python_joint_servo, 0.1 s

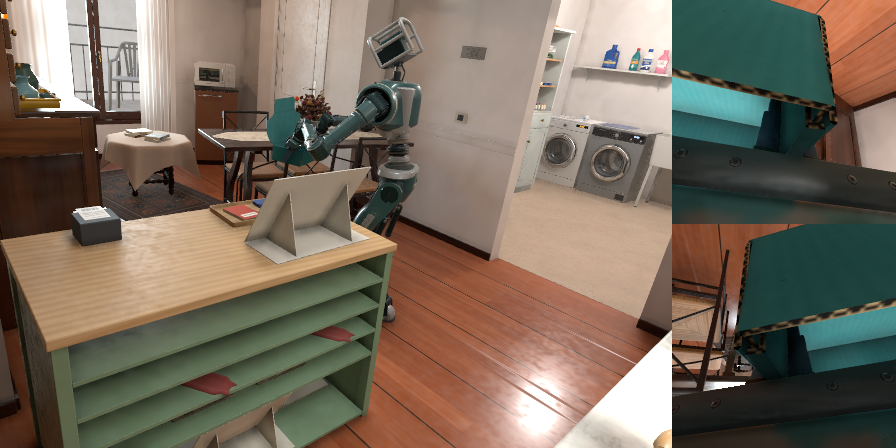R joints 48 32 -68 106 29 -85 66, 499 -115 92, 48 -2 -88, 3 100 -1, 9. L joints 40 31 -57 105 28 -84 55, 507 130 90, 48 -2 -88, 2 100 -1, 9. Torso joints 453. Base. Camera -520 2261 663, 30 -88 -36, -93 -36 10
right.servo_j([0.838, 0.552, -1.180, 1.846, 0.513, -1.486, 1.151])
right.gripper.move(0.009)
left.servo_j([0.703, 0.547, -0.988, 1.838, 0.483, -1.471, 0.962])
left.gripper.move(0.009)
torso.move(0.453)
base.move(0.000, 0.000, 0.000)

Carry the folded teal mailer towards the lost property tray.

right.servo_j([0.838, 0.554, -1.181, 1.848, 0.513, -1.485, 1.150])
right.gripper.move(0.007)
left.servo_j([0.704, 0.544, -0.988, 1.835, 0.480, -1.475, 0.968])
left.gripper.move(0.007)
base.move(0.034, -0.020, 0.095)
